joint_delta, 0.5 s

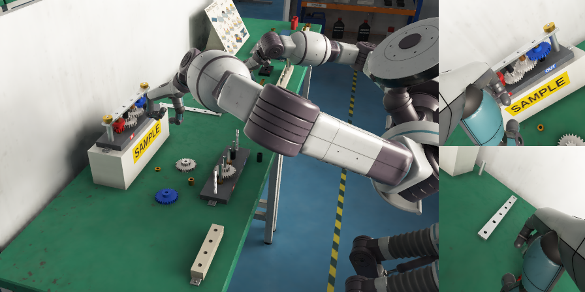R joints 113 70 -67 110 69 -68 33, 772 -370 74, 4 1 -100, 99 13 4, 33, tips 23 21 138, 23 96 140, 9 54 93. L joints -13 141 56 101 82 -58 66, 847 164 204, 7 0 -100, -100 -5 -7, 16, tips 25 -32 134, 25 -84 135, 8 -55 93. Torso joints 278. Base. Camera 266 1194 877, 30 -78 -55, -93 -36 0

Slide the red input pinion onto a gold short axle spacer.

R470523507446496534462501t500500500i500500500m500500500 L500500500500500500500501t500500500i500500500m500500500 B500500500
